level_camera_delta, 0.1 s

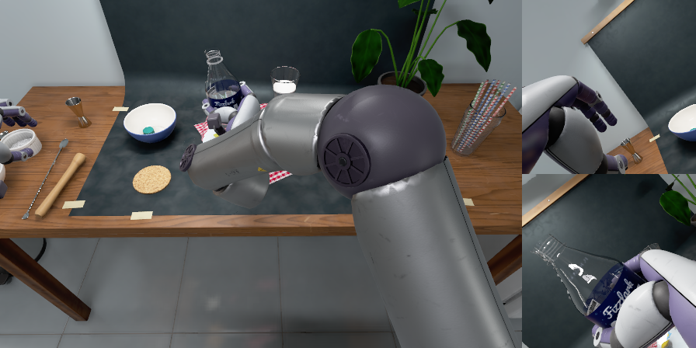R -97 389 572, -67 15 73, 72 -11 69, 36, tips 17 28 135, 26 84 137, 5 78 137, -15 83 133. L -466 406 468, -3 75 67, 2 67 -75, 42, tips 16 -23 137, 25 -80 138, 5 -81 138, -15 -81 134. Camera 635, 0 74 67, 100 1 0

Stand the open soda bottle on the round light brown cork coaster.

R442501496499488503485t504531490i498479497m500492497r500496499 L500500500500500500501t500500500i500501500m500500500r500500500
